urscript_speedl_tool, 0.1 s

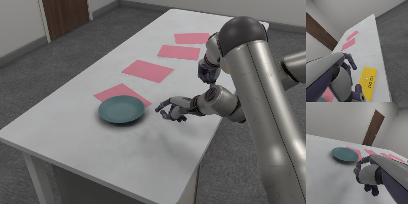R 51 662 811, -35 94 5, -37 -19 91, 0, tips 36 86 104, 29 124 133, 6 28 84, -11 25 77. L 208 600 955, 0 100 0, 8 0 -100, 20, tips 17 -22 116, 26 -81 115, 6 -37 99, -11 -30 88. Camera 704, 0 57 82, 100 1 0

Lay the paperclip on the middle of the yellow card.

speedl(in_tool([-0.008, 0.003, 0.003, 0.03, 0.01, 0.05]), a=5) # right
rq_move(255) # right
set_thumb([0.000, 0.000, 0.000]) # right
set_index([0.000, 0.000, 0.000]) # right
set_middle([0.000, 0.000, 0.000]) # right
set_ring([0.000, 0.000, 0.000]) # right
speedl(in_tool([0.000, 0.000, 0.000, 0.00, 0.00, 0.00]), a=5) # left
rq_move(206) # left
set_thumb([0.000, 0.000, 0.000]) # left
set_index([0.000, 0.000, 0.000]) # left
set_middle([0.000, 0.000, 0.000]) # left
set_ring([0.000, 0.000, 0.000]) # left
